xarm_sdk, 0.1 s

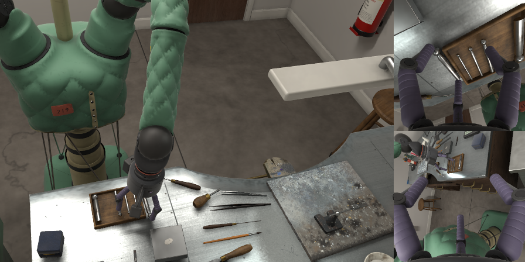R 390 -227 230, 65 58 -49, 50 -81 -29, 102. L 608 111 20, 0 -15 -99, 3 -99 15, 88. Camera 1108 7 873, -61 29 -74, 31 95 11
right.set_servo_cartesian([389.9, -227.1, 230.0, -149.1, -55.4, 5.6])
right.set_gripper_position(849)
left.set_servo_cartesian([607.7, 111.2, 19.6, 171.3, 0.2, 1.7])
left.set_gripper_position(733)

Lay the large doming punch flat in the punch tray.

right.set_servo_cartesian([389.4, -227.0, 230.2, -149.2, -55.5, 5.6])
left.set_servo_cartesian([604.3, 98.0, 41.5, 171.3, 0.0, 1.8])
left.set_gripper_position(666)
